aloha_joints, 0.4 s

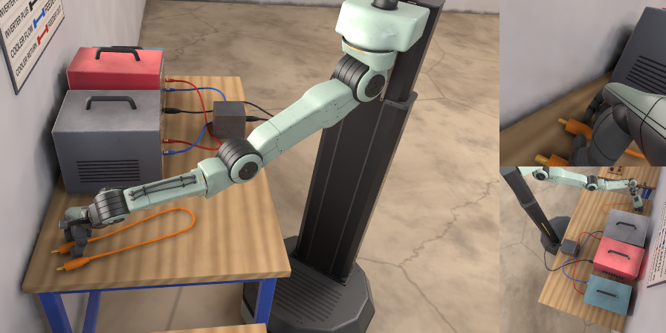R joints 27 58 32 -37 -72 100, 747 -475 810, 33 -13 -93, -42 -91 -2, 18, tips 22 31 129, 23 82 130, 7 52 90, -13 48 80. Torso joints 525. Base. Camera 1158 296 1725, -69 -39 -61, -55 83 8
[0.478, 1.009, 0.565, -0.650, -1.255, 1.754, 0.15, 0.022, 0.031, 0.129, 0.023, 0.082, 0.130, 0.007, 0.052, 0.090, -0.013, 0.048, 0.080, 0.525, 0.000, 0.000, 0.000]

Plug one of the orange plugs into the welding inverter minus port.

[0.488, 1.006, 0.569, -0.631, -1.251, 1.744, 0.01, 0.023, 0.038, 0.126, 0.024, 0.075, 0.128, 0.008, 0.052, 0.088, -0.013, 0.048, 0.077, 0.525, 0.000, 0.000, 0.000]
